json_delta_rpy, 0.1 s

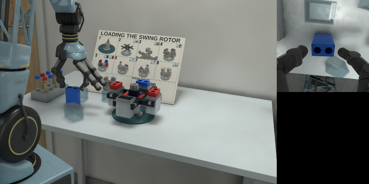R 477 291 99, 0 0 -100, 44 -90 0, 64, tips 0 -44 175, 30 122 159, 0 43 178, -30 125 157. Base. Camera -213 -663 514, 70 61 -36, 67 -74 3

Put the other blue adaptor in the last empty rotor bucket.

{"arm": {"position": {"x": 0.1, "y": 0.0, "z": -2.8}, "grip": 0.43}}
